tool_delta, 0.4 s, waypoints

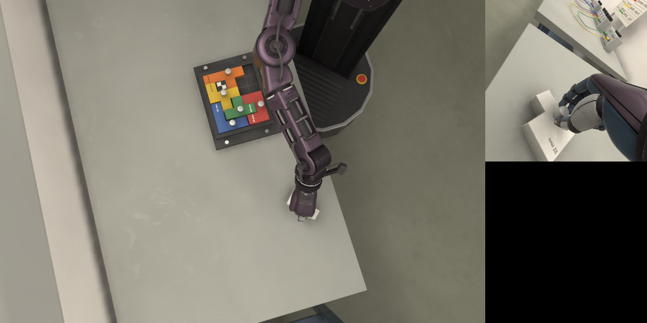R 166 1077 56, 0 100 0, -10 0 -100, 11, tips 13 29 105, 19 54 105, 3 51 103, -7 27 57, -16 28 52. Base. Camera 1130, 0 99 16, 100 0 0

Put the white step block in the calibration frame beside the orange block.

R500500497500500500489t502523492i499491497m501491497r500499500l501500500 B500500500
